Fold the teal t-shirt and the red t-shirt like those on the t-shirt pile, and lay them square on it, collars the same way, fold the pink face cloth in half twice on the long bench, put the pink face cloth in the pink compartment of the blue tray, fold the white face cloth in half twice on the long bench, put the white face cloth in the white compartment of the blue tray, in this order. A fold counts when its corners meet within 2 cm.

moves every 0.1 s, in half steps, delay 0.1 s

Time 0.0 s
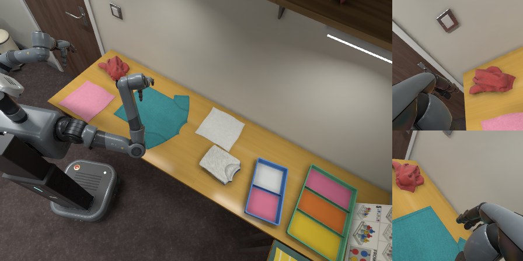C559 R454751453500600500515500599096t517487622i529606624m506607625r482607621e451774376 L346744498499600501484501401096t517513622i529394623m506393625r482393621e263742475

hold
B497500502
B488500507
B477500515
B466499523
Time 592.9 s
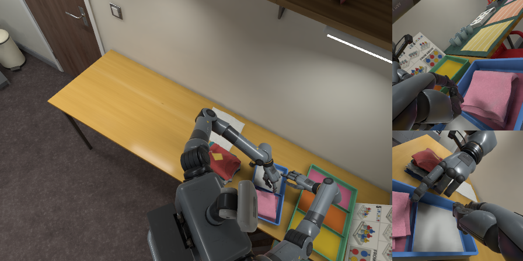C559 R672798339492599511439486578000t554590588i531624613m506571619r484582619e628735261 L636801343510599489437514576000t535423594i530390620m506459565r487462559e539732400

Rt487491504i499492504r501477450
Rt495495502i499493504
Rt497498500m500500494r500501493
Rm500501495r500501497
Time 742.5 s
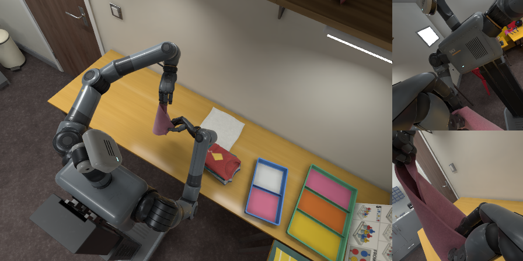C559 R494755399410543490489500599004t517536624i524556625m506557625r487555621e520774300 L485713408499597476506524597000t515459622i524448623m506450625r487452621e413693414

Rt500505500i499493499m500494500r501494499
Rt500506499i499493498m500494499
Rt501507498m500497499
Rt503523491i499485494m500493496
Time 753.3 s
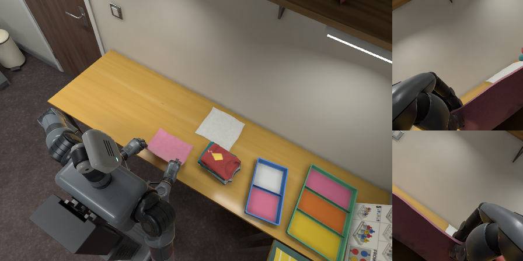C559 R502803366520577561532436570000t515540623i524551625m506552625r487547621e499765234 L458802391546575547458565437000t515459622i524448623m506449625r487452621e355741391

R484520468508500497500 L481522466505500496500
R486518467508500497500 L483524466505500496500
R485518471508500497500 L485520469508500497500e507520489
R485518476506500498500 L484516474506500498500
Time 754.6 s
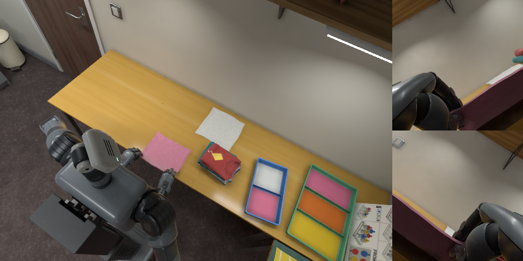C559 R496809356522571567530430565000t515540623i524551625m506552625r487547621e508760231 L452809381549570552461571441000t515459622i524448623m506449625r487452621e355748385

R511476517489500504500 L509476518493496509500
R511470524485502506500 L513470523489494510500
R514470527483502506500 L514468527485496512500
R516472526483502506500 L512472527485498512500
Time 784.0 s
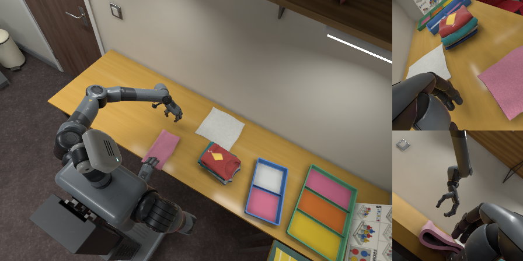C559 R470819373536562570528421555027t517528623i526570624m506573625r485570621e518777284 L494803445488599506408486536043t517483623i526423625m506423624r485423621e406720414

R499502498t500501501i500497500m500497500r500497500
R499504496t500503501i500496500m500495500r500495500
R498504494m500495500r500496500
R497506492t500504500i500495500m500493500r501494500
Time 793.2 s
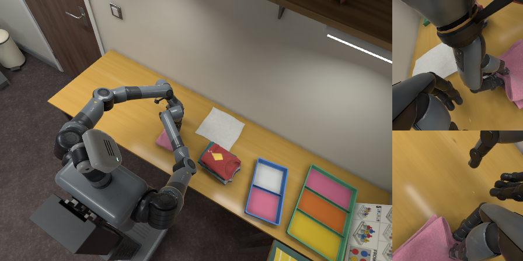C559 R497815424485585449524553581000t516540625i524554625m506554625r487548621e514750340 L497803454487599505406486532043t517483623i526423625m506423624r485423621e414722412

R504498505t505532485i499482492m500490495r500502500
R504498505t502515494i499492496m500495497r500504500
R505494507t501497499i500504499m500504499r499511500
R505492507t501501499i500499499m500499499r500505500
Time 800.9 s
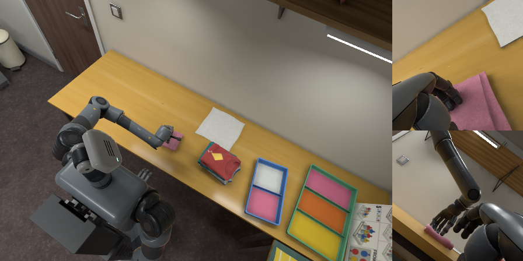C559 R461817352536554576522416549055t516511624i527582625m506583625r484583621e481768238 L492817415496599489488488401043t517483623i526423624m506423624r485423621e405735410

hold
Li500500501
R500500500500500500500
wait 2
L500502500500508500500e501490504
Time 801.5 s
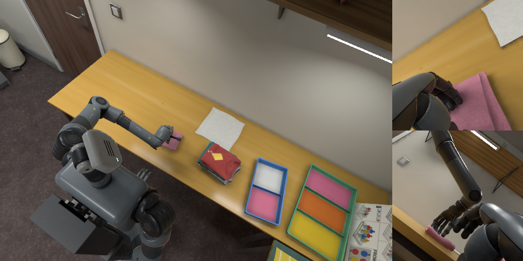C559 R460818352536553577522415548055t516511624i527582625m506583625r484583621e480769239 L492817415496599489487488401043t517483623i526423625m506423625r485423621e405735410

L500502500500516500500
L498500501500520500500i500501500
L499500503500522500500i500501499
L499502503500524500500
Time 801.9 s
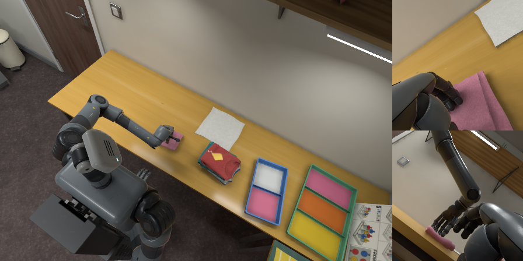C559 R460818352536553577522415548055t516511624i527582625m506583625r484583621e480769239 L492817415495599489478489403043t517483623i526423625m506423625r485423621e403733410

L499502503498526501500
L499500503500526500500m500499499
L498500501500526500500
L498500501500528500500i500499500
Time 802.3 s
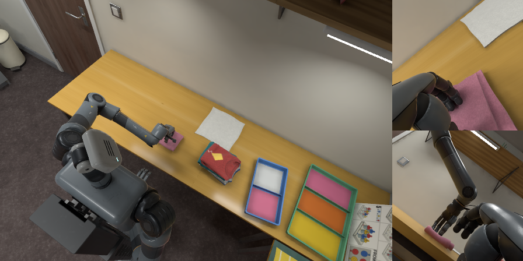C559 R460818352536553577522415548055t516511624i527582625m506583625r484583621e480769239 L491817415493599491461489409043t517483623i526424624m506424624r485423621e401731411

L498500501500530500500
L498500501500530500500m500499501e488480507
L499500503498530501500i500500501
L499500503498532501500
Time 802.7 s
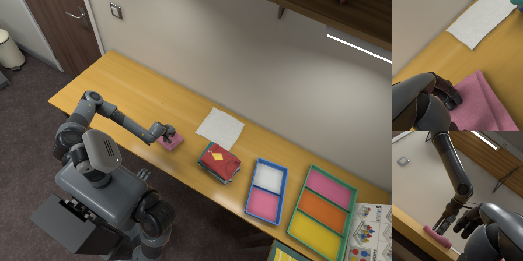C559 R460818352536553577522415548055t516511624i527582625m506583625r484583621e480769239 L491817416491599493442489419043t517483623i526423624m506423624r485423621e398728412

L497500503499534498500
L499502503499534498500
L501502502500534500500
L501500502500534500500
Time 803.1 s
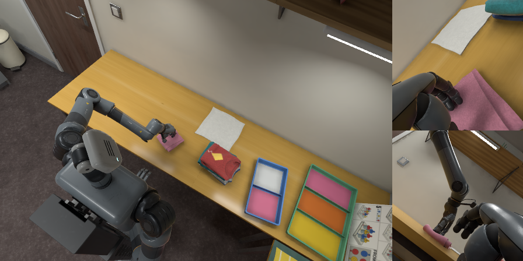C559 R460818352536553577522415549055t516511624i527582625m506583625r484583621e480769239 L491817416490599495424489436044t517483623i526422625m506423624r485423621e395725413

L501498502500536500500i500501499e502474506
L499500503498536501500
L498500505498536501500
L498502505500538500500
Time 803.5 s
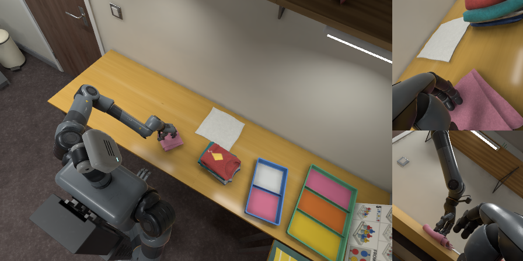C559 R460818352536553577522415548055t516511624i527582625m506583625r484583621e480769239 L491817417488599498410488459043t517483623i526423624m506423625r485423621e395720414

L499500503500538500500
L501500502500538500500
L501500502498538501500
L501500502498538501500e550442503
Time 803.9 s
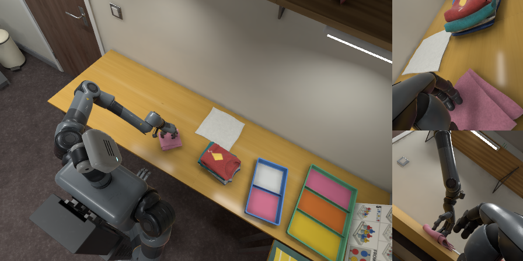C559 R460818352536553577522415548055t516511624i527582625m506583625r484583621e480769239 L490817417488599501402489486043t517483623i526423624m506423625r485423621e398714415

L503500501500538500500
L502502499500538500500
L501502497500534500500i500501501e633408466
L502498506503532501500e621426458
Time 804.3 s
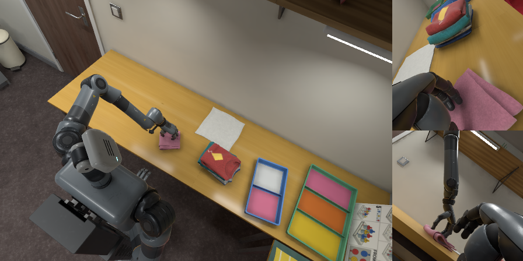C559 R460818352536553576522415548055t516511624i527582625m506583625r484583621e480769240 L490817417489599504402489515043t517483623i526423624m506423625r485423621e411701415

L500496506503534501500e559474476
L493502494499536503500e510510498
L488504491496536501500e494522507
L488504490498538501500e497516503
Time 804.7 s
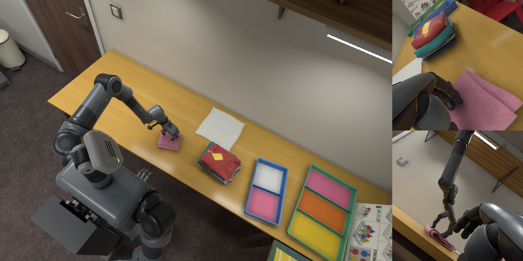C559 R460818352536553577522415548055t516511624i527582625m506583625r484583621e480769239 L491816418491599508409489539043t517483623i526424625m506423625r485423621e426692410

L491504486499538503500e501516502
L496502484501536502500i500500499
L494500485500536500500
L492500484498536501500e508506497
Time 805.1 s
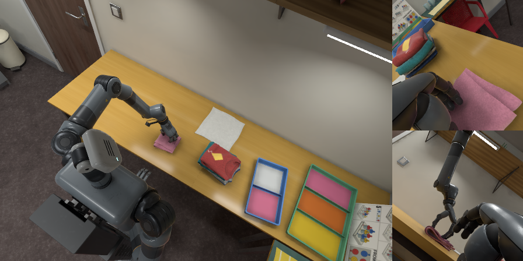C559 R460818352536553576522415549055t516511624i527582625m506583625r484583621e480769239 L489817415492599510423488563043t517483623i526424625m506423625r485423621e426695410

L489502483498536501500
L489502481500534500500i500499500
L490502478500534500500e502506499
L492500477500534500500e497514503
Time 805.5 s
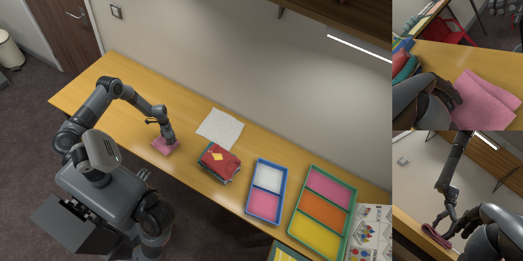C559 R460818352536553576522415549055t516511624i527582625m506583625r484583621e480769239 L487817412495599511442488581043t517483623i526423624m506423625r485423621e428696410

L492502477498532501500e498510501
L490502478498532501500e500508500
L489500476501532502500e494508502
L489500476501530502500e494506502
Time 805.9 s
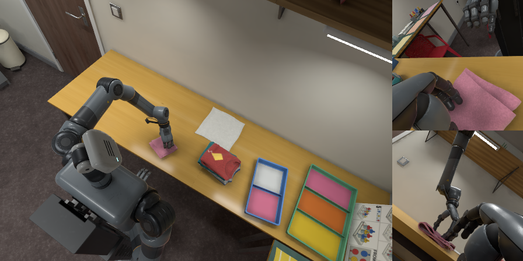C559 R460818352536553576522415549055t516511624i527582625m506583625r484583621e480769239 L485817407499599511464489593043t517483623i526423624m506423625r485423621e427699410

L487502475500528500500e497512503
R500500500 L487502475500526500500e492506503
L484502474500526500500e492506503
L484502474498526501500i500500501e492508503
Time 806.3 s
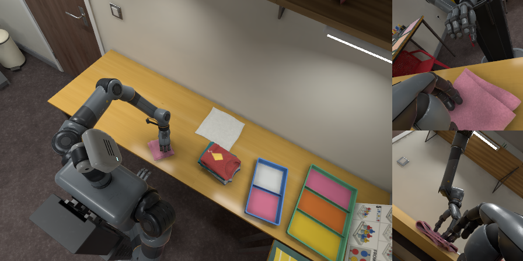C559 R460818352536553577522415548055t516511624i527582625m506583625r484583621e480769240 L483817402501599512485488598043t517483623i526423624m506423625r485423621e426700411

L487500475498524501500e496508501
L488502474501522502500e494508502
L490498474501522502500e492508503
Re499494504 L491498476500516500500e494508502
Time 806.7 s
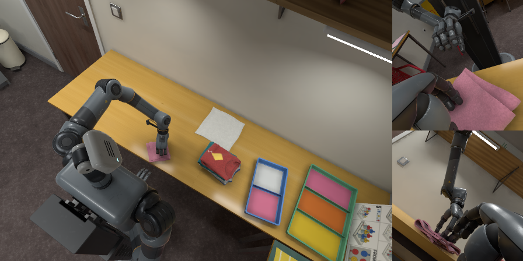C559 R460818352536553576522415549055t516511624i527582625m506583625r484583621e480770239 L480817396503599512503488599043t517483623i526424625m506423624r485423621e425702411

L492500477500512500500i500499500e496504501
L490500478e496504501
L487500477e489502504
L488498479e487496505
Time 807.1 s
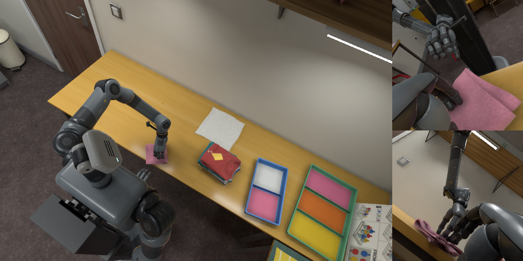C559 R460818352536553576522415549055t516511624i527582625m506583625r484583621e480769239 L478817391504599511512488599043t517483623i526424625m506423625r485423621e423703412

L489500481
L490500484i500499499
L490500484
L493502486
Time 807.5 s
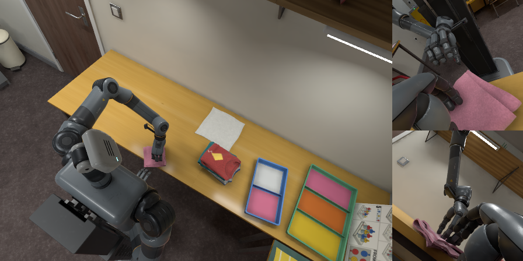C559 R460818352536553577522415548055t516511624i527582625m506583625r484583621e480769239 L475817387504599512512488599043t517483623i526423625m506423625r485423621e422702412

L493502488
L494500489
L495498491
L495500493i500499501
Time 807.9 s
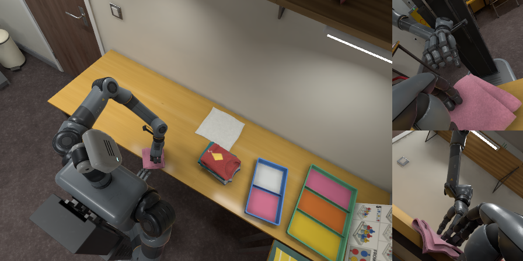C559 R460818352536553577522415549055t516511624i527582625m506583625r484583621e480769239 L474817384504599512512488599043t517483623i526423624m506423625r485423621e421702413

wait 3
Li500501500
hold
hold
L500496500
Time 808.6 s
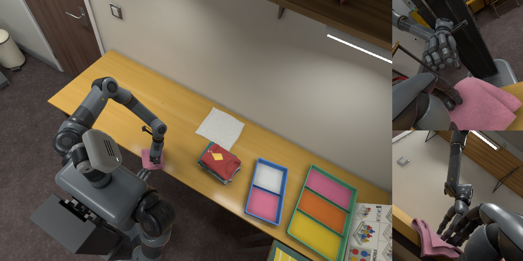C559 R460818352536553577522415549055t516511624i527582625m506583625r484583621e480769239 L473817383504599511512488599043t517483623i526423625m506423625r485423621e421701413

L500490500
L502482499
L502478499
L500476500
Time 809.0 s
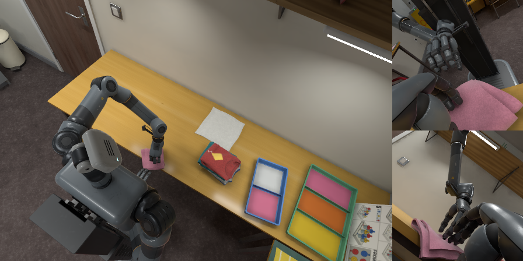C559 R460818352536553576522415549055t516511624i527582625m506583625r484583621e480769239 L473814383504599511512488599043t517483623i526423625m506422625r485423621e421700413

L500476500
L499480503500498500500m500501500
L495484510500496500500
L492486518498492501500
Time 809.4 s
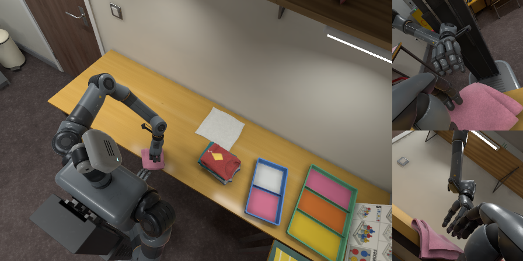C559 R460818352536553577522415548055t516511624i527582625m506583625r484583621e480769239 L473809384504599512511488599043t517483623i526423625m506423625r485423621e419696413

Rt500499500i500501500m500501500r500501500 L487486524498486501500
R503502501500498500500 L484486527500484500500
R504504501502494499500t500497500i500502500m500502500r500502500 L483486530500482500500
R510506503502490499500i500502500m500502500r500502500 L483488530500482500500e463496505
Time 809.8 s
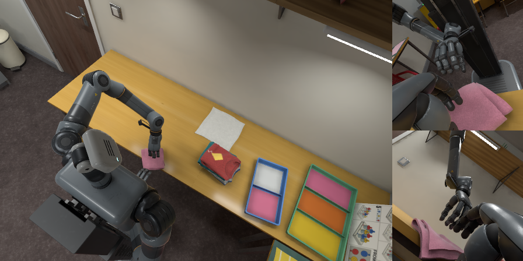C559 R460818352535553577521415549056t516511624i527583625m506583625r484583621e481769239 L470806389503599511501489599043t517483623i526423625m506423625r485423621e414694414

R515506505502486499500i500502500m500502500r500502500 L481490528500482500500e455502506
R520508508502482499500t500497500i500503500m500503500r500503500e555508505 L478490527500482500500e455502504
R521510510502480499500e569510513 L476490528498480501500e456500503
R522512509502480499500t500497500i500503500m500503500r500503500e570506517 L475492530496480501500e454506502
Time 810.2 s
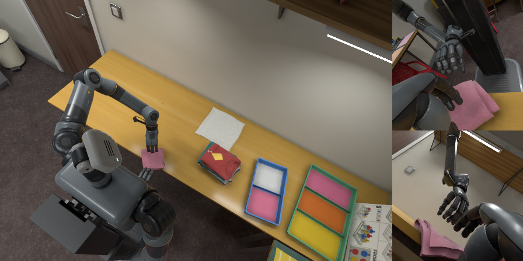C559 R463820354527552581515414549062t516507624i527586625m506586625r484586621e489770240 L466804395501599512487489599043t517483623i526423625m506423625r485423621e404693415

R521510511503480501500 L475492530494478500500e445514501
R520510514503480501500t501497500i500503500m500503500r500503500 L471492532493476498500
R518508515502480499500e557502522 L469492531493476498500
R516504515500484500500t500497500i500502500m500502500r500502500e549500523 L471492530493476498500
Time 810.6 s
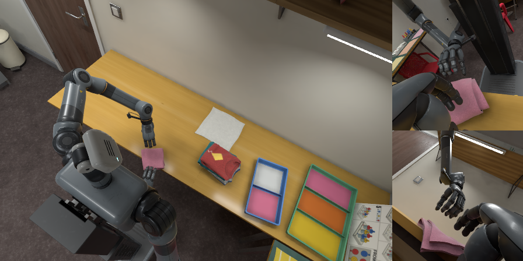C559 R467822357514550585508414550068t517505624i527589625m506589625r484589621e502771244 L460802402500600507471493595043t517483623i526423625m506423625r485423621e393695415

R514502516500488500500 L474492527493478498500
R509502520500492500500t500499500m500501500 L479492523493480498500
R506500523500494500500 L482494520494484500500
R504500528500494500500 L486496514496488499500
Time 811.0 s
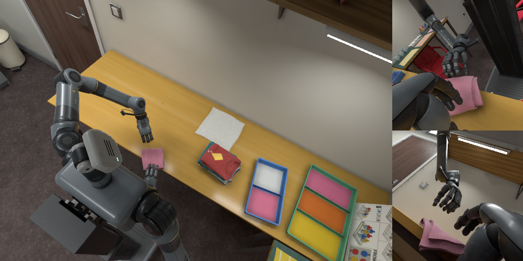C559 R470823361507550586504414550072t517502624i528590625m506591625r484591621e510771248 L455800407501600502456499590043t517483623i526423625m506423625r485423621e384695413

R503500531500494500500 L491498510497492499500
R500500534500496500500
R500502534500496500500
R498500530e513510529
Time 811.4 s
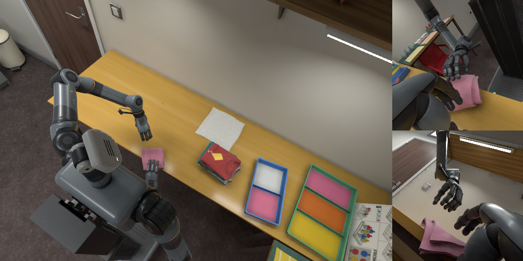C559 R470823368504550586502414550072t517503624i528590625m506591625r484591621e512773253 L453800409501600500452500588043t517483623i526423625m506423625r485423621e381696412

R498500524500496500500e515506529
R499500520e509504520
R498500513
hold
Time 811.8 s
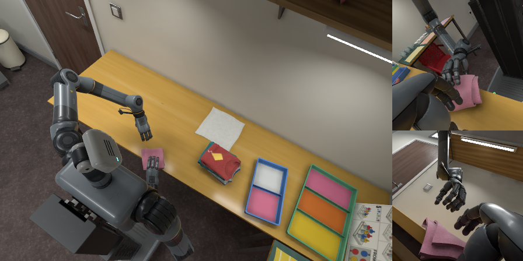C559 R470823373502550587501413550072t517503624i528590625m506591625r484591621e515775259 L453800409501600500452500588043t517483623i526423625m506423625r485423621e381696412

R501498502
hold
R500500500
hold
R496500501
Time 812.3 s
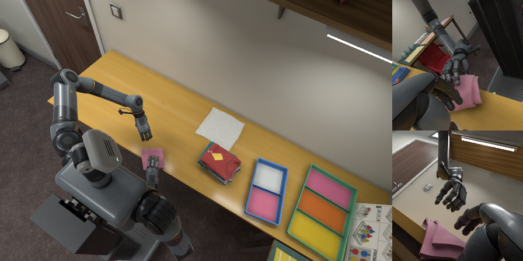C559 R470823373502550587501413550072t517503624i528590625m506591625r484591621e515775259 L453800408501600500452500588043t517483623i526423625m506423625r485423621e381696412

R493498505502500499500
R489496506
R489496506504500499500t500501500
R491496505504500501500i500499500m500499500
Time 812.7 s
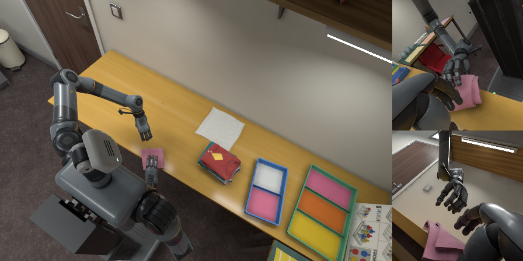C559 R468822374502549587500413549072t517503624i528590625m506591625r484591621e514775260 L453800408501600500452500588043t517483623i526423625m506423625r485423621e381696412

R493494505t500502500i500498500m500498500r500498500
R496494501503500501500t500506500i500497500r501494500
Rt500502500m500498500r500499500
R501498497502500499500t500505500i500497500m500498500r500495500
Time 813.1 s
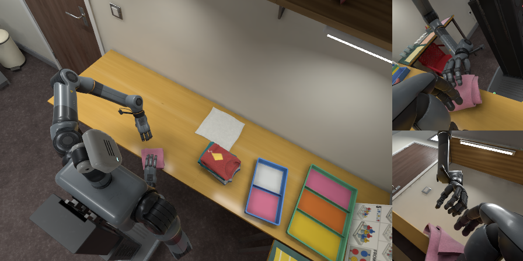C559 R467821375502547588501412547066t517506624i527588625m506589625r484587621e513776261 L453800408501600500452500588043t517483623i526423625m506423625r485423621e381696412

R501496497504500499500t501514500i499491500m500495500r500495500
R499494498t500504500i500496500r500496500
R499494498t500506500i500496500r500495500
R501494497502500499500t500510499i500493500m500495500r501494500
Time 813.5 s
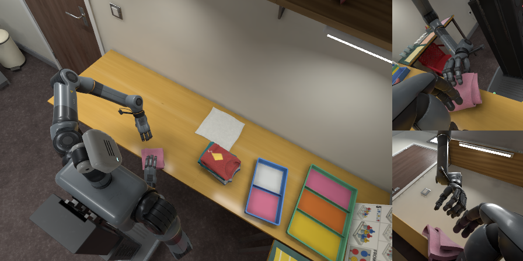C559 R467820375502545589500411545053t517514624i527582625m506585625r484583621e513776261 L453800408501600500452500588043t517483623i526423625m506423625r485423621e381696412

R501496496t500512498m500495499
R501496497503500501500t500512498i499492499m500494499r500495500
R502498499i500494499m500494499r500495500
R500498500t499493501i500502500m500498501r500501500
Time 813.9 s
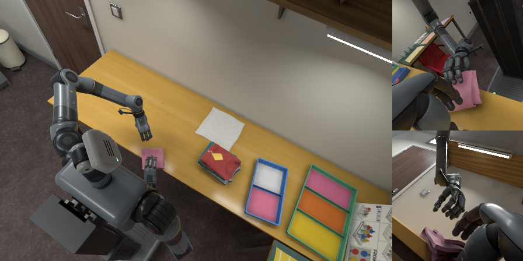C559 R467819374502544590501410544036t518523622i526573624m506579624r485576621e514776261 L453800408501600500452500588043t517483623i526423625m506423625r485423621e381696412

R500498500t498490502r500502500
Rt498489502
Rt500497500
Rt500501499i500501500
